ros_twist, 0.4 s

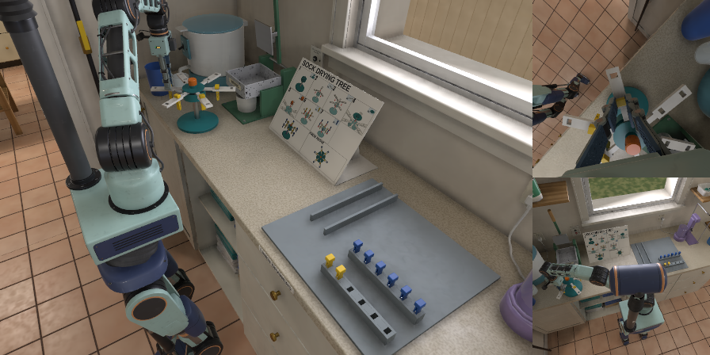R 308 558 180, 0 0 -100, 52 85 0, 19. Base. Camera -54 -780 793, 40 67 -63, 86 -51 0

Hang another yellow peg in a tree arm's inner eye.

twist: {linear: {x: 0.000, y: 0.000, z: 0.000}, angular: {x: 0.00, y: 0.00, z: 0.00}}
gripper: {position: 0.035}
cmd_vel: {linear: {x: 0.000, y: 0.000}, angular: {z: 0.000}}
